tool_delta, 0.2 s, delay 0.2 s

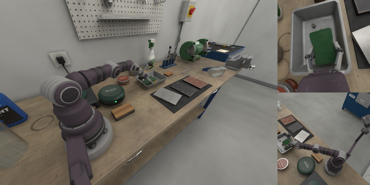R 75 361 598, 50 75 44, 66 0 -75, 56. Camera 399, 0 62 78, 100 0 0

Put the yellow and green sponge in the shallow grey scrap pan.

R499500501500500500519
